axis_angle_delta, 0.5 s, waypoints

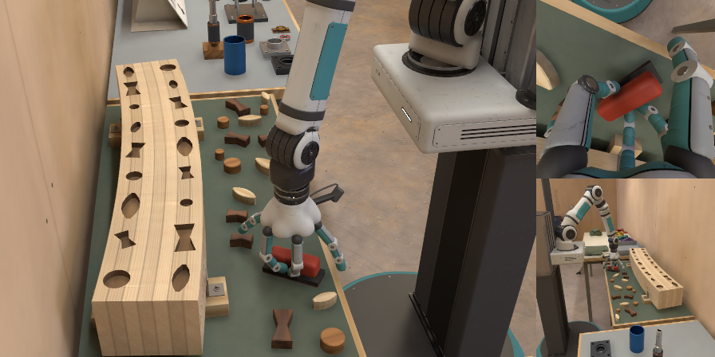R 402 248 30, 0 0 -100, 54 84 0, 29, tips 0 -28 146, 89 -29 145, 13 18 146, -4 18 143, -112 -36 130. Base. Camera 581 1144 826, -13 -82 -56, -99 15 0

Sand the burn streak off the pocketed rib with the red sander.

position: 0.0 -0.1 0.0; rotation: -0.85 -0.34 -0.40 0.1; gripper: 5.1; thumb: 0.0 -0.7 0.0; index: 1.9 -0.6 -1.2; middle: 0.7 0.8 0.0; ring: -1.3 0.9 0.3; little: 0.0 0.0 0.0
base: 0.0 0.0 -0.1
